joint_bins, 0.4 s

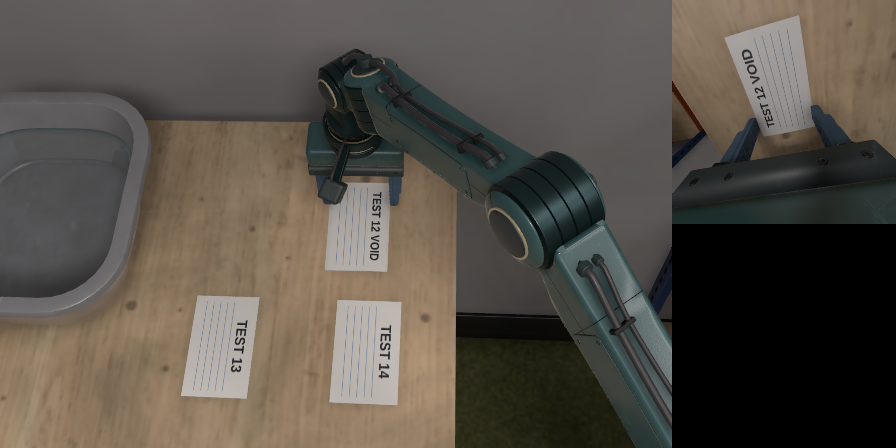R joints 7 53 65 0 62 38, 597 -76 14, 0 0 -100, 71 71 0, 73. Camera 101 293 977, 43 -28 -86, -65 -75 -8

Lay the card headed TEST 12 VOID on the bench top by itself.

126 119 137 128 128 130 213
